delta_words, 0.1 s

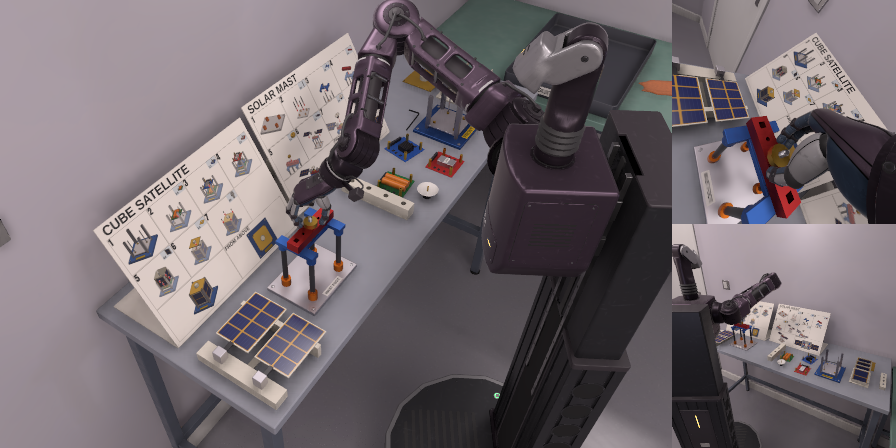R -53 913 904, 2 100 0, -100 2 -3, 32, tips 12 17 104, 20 62 105, 5 62 105, -8 34 54, -18 33 48. Base. Camera 1099, 0 71 70, 100 0 0

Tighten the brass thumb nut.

R down 1 away 1 ccw 29 tipleft 1 close 7t501504500i500496500m500496500r499500501l500500502 B500500500
